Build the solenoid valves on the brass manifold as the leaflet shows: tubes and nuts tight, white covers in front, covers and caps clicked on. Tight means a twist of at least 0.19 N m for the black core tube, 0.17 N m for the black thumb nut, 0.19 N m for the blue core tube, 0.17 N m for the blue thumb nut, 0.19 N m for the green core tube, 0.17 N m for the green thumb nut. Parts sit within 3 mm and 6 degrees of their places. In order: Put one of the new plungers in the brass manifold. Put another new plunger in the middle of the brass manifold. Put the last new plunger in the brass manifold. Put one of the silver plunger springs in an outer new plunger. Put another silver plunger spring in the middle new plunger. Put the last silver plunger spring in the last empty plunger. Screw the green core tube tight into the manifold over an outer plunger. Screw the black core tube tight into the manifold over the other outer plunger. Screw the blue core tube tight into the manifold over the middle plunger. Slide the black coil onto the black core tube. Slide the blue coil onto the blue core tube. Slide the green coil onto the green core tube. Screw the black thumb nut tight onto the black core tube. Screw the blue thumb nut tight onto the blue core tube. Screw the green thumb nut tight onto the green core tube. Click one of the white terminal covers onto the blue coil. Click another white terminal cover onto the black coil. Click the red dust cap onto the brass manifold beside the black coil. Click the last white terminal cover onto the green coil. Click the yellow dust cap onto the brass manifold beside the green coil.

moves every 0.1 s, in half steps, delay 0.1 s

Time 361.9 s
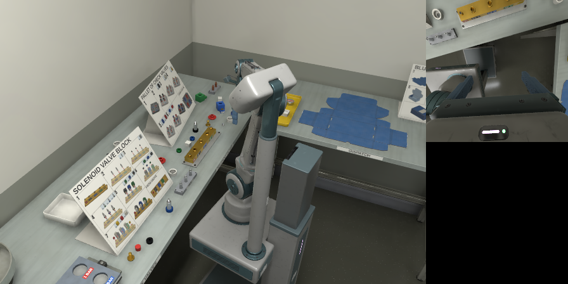C537 R536725594500600500554500584110e548652508

hold
R500496500
R500486500e500486500
R500472500e500470500
R500458500e500458500
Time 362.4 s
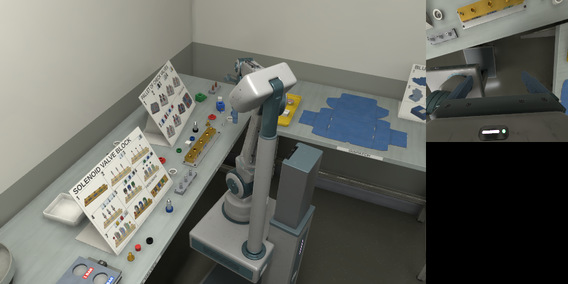C537 R536723594500600500554500584110e548652508

R500448500e501456498
R500446500e501456498
R500452500e500456500
R500454500e500456500
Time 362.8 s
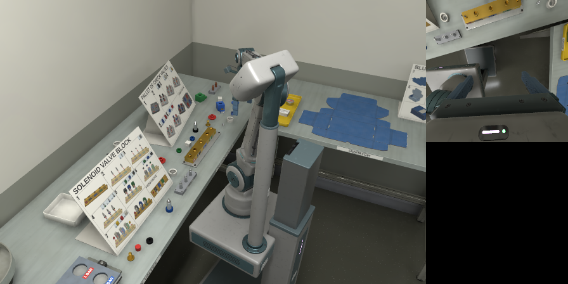C537 R536713594500600500554500584110e548643508

R500456500e500456500
R500456500e500456500
R500460500e500456500
R500458500e500456500
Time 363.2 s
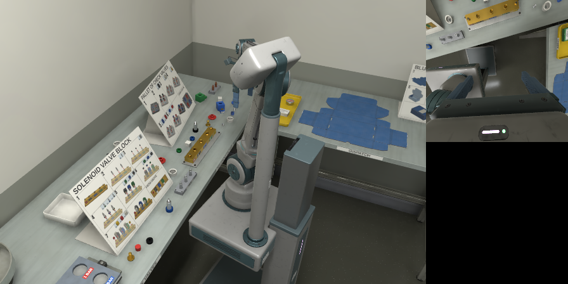C537 R536703594500600500554500584110e548634508

R500458500e500456500
R500456500e500456500
R500458500e499456502
R500466500e499456502
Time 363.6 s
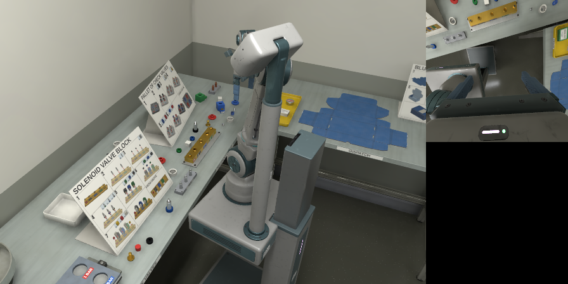C537 R536695594500600500554500584110e548625508

R500480500e499466502
hold
R500498500
hold
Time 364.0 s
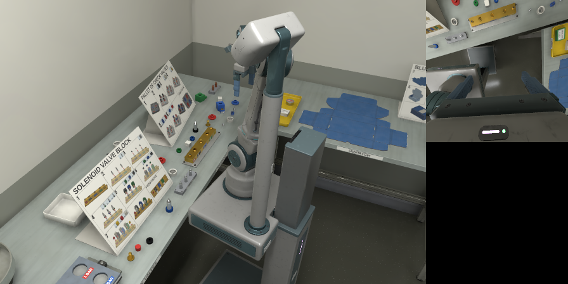C537 R536691594500600500554500584110e548618508

hold
hold
B496500500
B485500500
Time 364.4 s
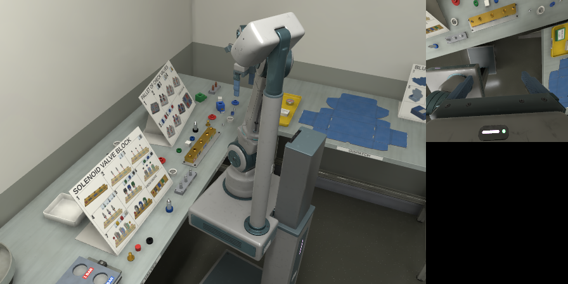C537 R536691594500600500554500584110e548618508

B470500500
B461500500
B464500500
B478500500
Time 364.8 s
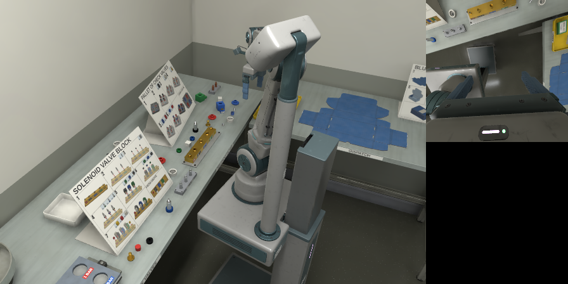C537 R546691587500600500554500584110e556618503

B492500498
B500500493
B502500485
B501500477
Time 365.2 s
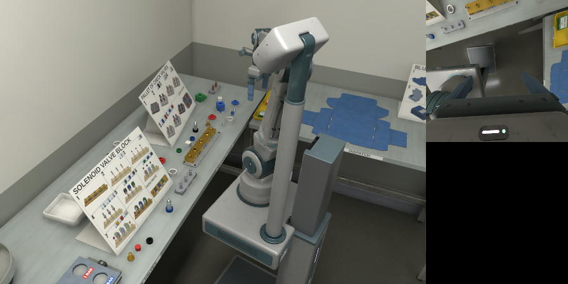C537 R549691586500600500555500583110e561618499

R502500501 B500500470
B500500464
B500500457
B500500451
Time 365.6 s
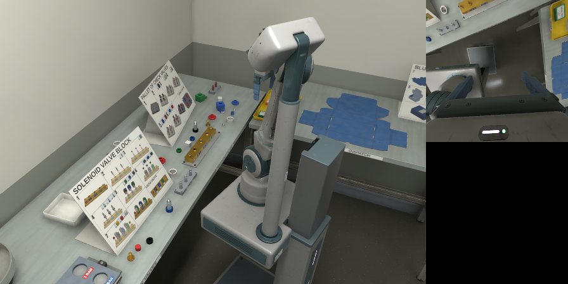C537 R557691586500600500562500578110e561618500

B500500445
B500500440
B500500435
B500500430
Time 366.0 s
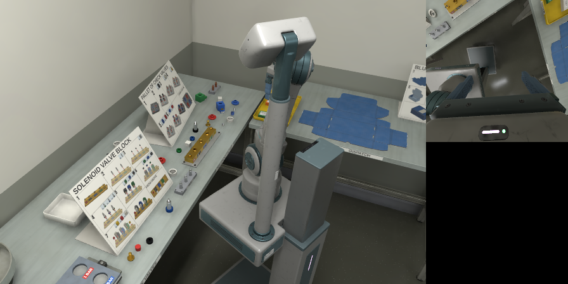C537 R571691586500600500574500567110e561618500

R503500499 B500500425
B500500420
B500500417
B500500414
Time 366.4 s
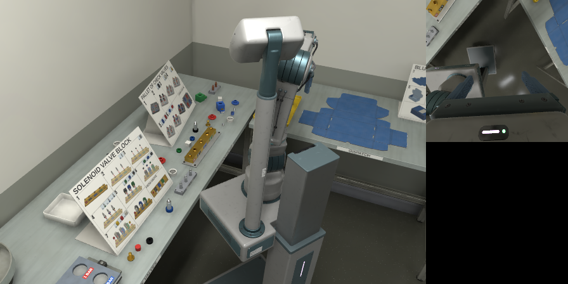C537 R589691582500600500587500550110e561618499

B500500412
B500500410
B500500410
B500500409
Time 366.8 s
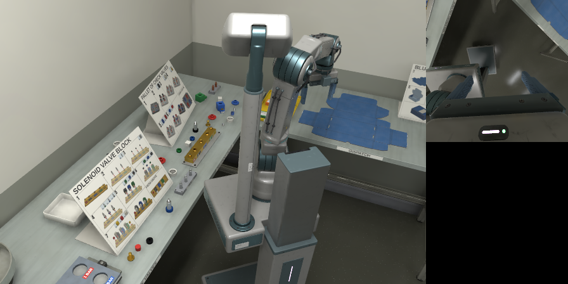C537 R608691572500600500596500527110e561618499

B500500409
B500500409
B500500411
B500500413
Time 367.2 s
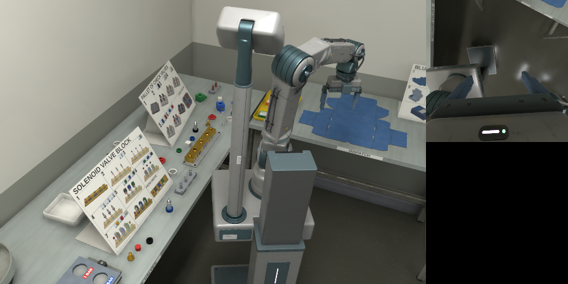C537 R625691557500600500600500502110e560618499

B500500416
B500500419
B500500422
B500500426
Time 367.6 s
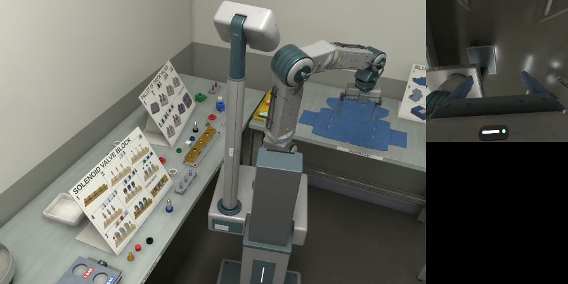C537 R637691541500600500598501478110e560618499

B500500431
B500500437
B500500442
R499500502 B500500448
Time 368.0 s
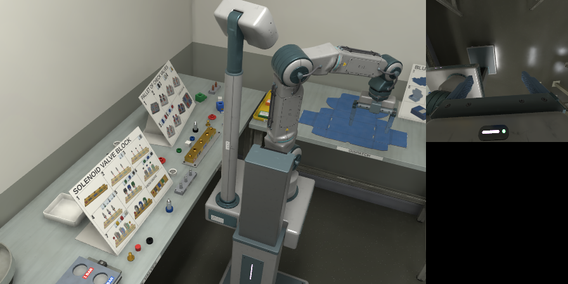C537 R643691525500600500592501460110e560618500

B500500455
B500500462
B500500468
B500500474
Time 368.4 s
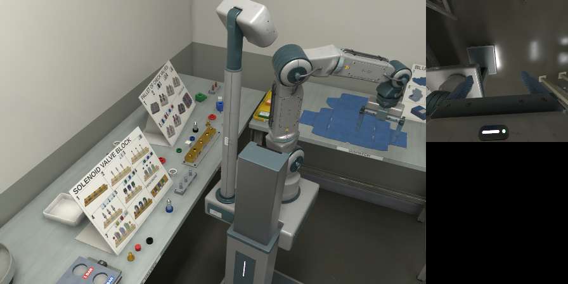C537 R645691515500600500586500449110e560618500

B500500482
R499500502 B500500490
B502500496
B509500499
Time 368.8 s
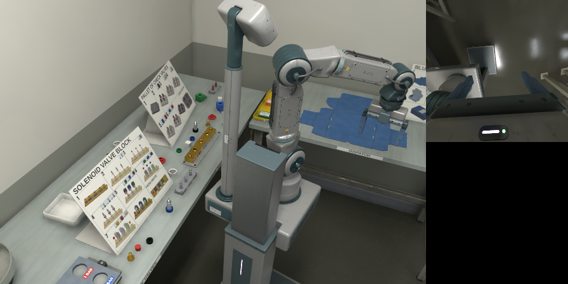C537 R646691511500600500583500445110e560618500

B522500500
R503500503 B536500500
B549500500
B558500499
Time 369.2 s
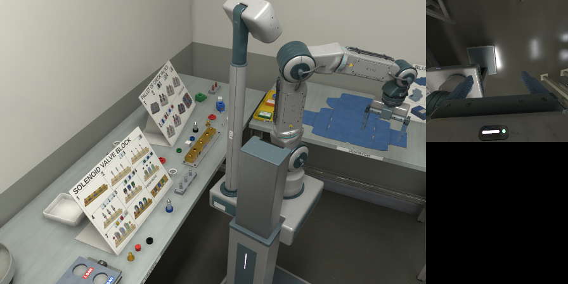C537 R652691520500600500583500445110e564618506

B563500499
B565500498
B564500498
B559500498
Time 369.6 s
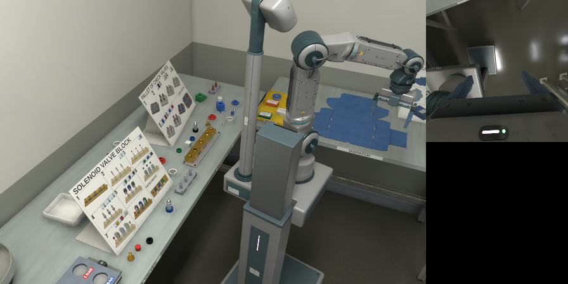C537 R666691541500600500583500445110e578618527

B551500499
B540500499
B527500500
B512500500
